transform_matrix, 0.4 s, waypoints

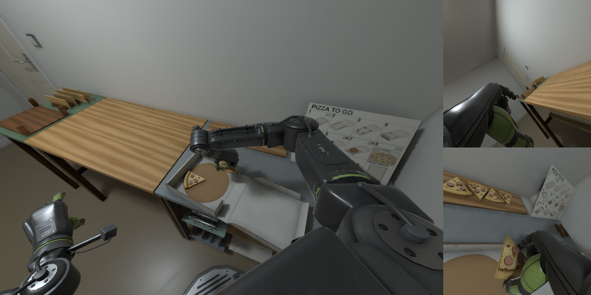R 461 -235 920, 0 -1 -100, 0 -100 1, 44, tips 15 7 124, 15 88 125, 6 44 67, -10 41 60, -22 40 55. L 459 279 1002, 68 19 -71, -68 -18 -71, 57, tips 15 2 125, 15 -96 126, 6 -44 74, -10 -40 66, -21 -39 60. Base. Head -26 45. Camera 96 -35 1446, 64 -31 -71, -43 -90 0
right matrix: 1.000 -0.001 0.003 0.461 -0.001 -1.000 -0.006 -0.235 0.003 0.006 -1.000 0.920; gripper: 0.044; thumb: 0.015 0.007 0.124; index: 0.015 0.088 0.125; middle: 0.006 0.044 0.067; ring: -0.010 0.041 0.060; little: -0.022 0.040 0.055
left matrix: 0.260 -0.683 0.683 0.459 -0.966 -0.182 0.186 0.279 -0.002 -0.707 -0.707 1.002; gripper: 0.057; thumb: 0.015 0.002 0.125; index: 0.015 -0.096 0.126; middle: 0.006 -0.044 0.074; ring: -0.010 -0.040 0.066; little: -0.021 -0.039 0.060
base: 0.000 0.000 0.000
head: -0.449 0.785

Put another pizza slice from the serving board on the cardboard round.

right matrix: 0.999 0.046 -0.001 0.441 0.046 -0.999 -0.004 -0.134 -0.002 0.004 -1.000 0.919; gripper: 0.029; thumb: 0.016 0.013 0.124; index: 0.016 0.083 0.125; ring: -0.010 0.042 0.060; little: -0.021 0.040 0.055
left matrix: 0.260 -0.683 0.683 0.459 -0.966 -0.182 0.185 0.279 -0.002 -0.707 -0.707 1.002; gripper: 0.056; little: -0.021 -0.039 0.059
base: 0.001 0.000 0.000
head: -0.450 0.785
